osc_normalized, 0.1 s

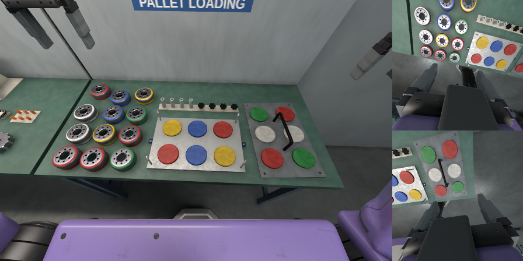R 475 -490 384, 0 0 -100, 0 -100 0, 94. L 498 311 456, 0 0 -100, 0 -100 0, 94. Base. Head 0 57. Camera 120 0 647, 54 0 -84, 0 -100 0

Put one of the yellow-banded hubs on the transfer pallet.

[0.000, 0.000, 0.000, 0.000, 0.000, 0.000, -1.00, 0.005, 0.039, -0.080, 0.001, 0.000, -0.060, -1.00, 0.000, 0.000, 0.000, 0.000, 0.000]
